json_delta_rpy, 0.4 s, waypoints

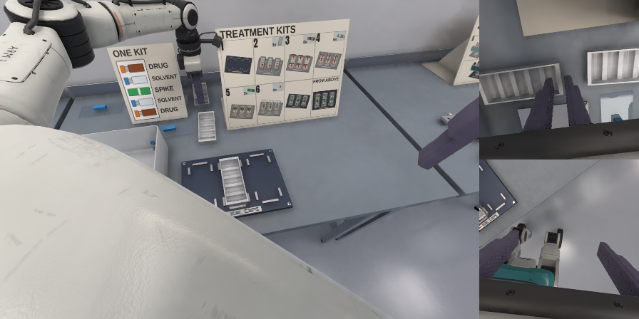R 345 -143 322, 0 0 -100, 0 -100 0, 128. L 558 479 46, 0 0 -100, -72 -69 0, 18. Base. Head 32 55. Camera 131 39 483, 49 31 -81, 53 -85 0

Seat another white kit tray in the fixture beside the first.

{"right": {"position": {"x": 0.0, "y": -0.1, "z": -0.1}}, "left": {"position": {"x": 0.6, "y": -1.1, "z": -19.5}, "rotation": {"roll": 0.4, "pitch": 0.0, "yaw": -0.1}}}
